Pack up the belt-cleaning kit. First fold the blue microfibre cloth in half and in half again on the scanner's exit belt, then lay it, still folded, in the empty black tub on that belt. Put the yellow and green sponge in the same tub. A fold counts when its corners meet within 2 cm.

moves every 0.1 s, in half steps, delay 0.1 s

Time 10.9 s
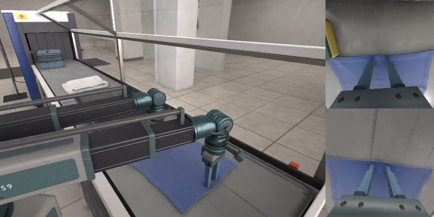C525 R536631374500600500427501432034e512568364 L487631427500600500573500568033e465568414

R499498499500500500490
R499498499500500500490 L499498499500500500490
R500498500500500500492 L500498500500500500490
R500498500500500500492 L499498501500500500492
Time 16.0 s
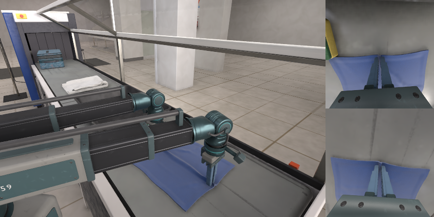C525 R536630374504600508427509432007e509568360 L487630427505600508573491568005e462568410

R508486509529496482500 L501486501529496482500
R509480510528496480495 L500480503529496482500
R508476509527496482500 L500476503525496483500
R504482504516498488500 L500482500516498488500
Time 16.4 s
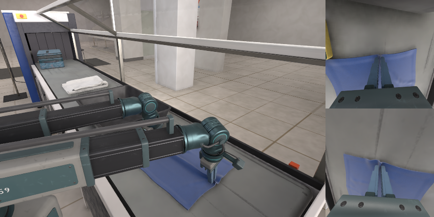C525 R537628376515596525431529434006e505568353 L487628428515595526569471566005e456568401

hold
R500496500 L499496501
hold
hold
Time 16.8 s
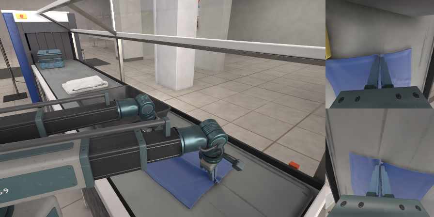C525 R538627377518594530432534435004e502568349 L487627428518594530568466565005e453568397

hold
hold
hold
R496496498 L496496498
hold
L497496500
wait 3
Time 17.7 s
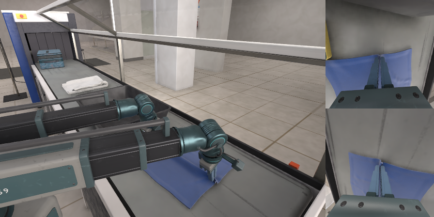C525 R538627377518594530432534435004e502568349 L487627428518594530568466565005e453568397

R500494500504498499500 L497494500503500500500
R505482506513496491500 L499484501513496491500
R512470513525494483500 L501470501522494483500
R513460518530494479500 L501460501528494480500
R517454519528494478500 L504454504530494479500
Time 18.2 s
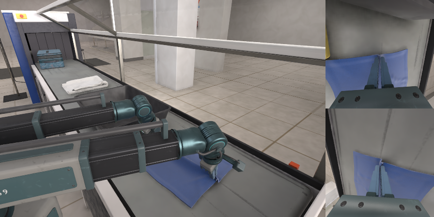C525 R539624378522589539436544437004e501568346 L487624428523589539564456563005e450568393

R520450522528492475500 L504450504530492476500
R520446525528492475500 L504448504527492476500
R521442524528492475500 L504444504527492476500
R523440525527492476500 L505440506526492475500
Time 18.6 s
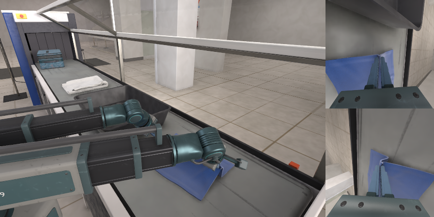C525 R543615383534575557448566445003e497568340 L488615429534575558552434555005e444568383

R524436530526492475500 L505438506526492475500
R525432531526492472500 L505434506526492475500
R525430531526494472500 L507432505524494473495
R525432531524494473500 L507432505523494472500
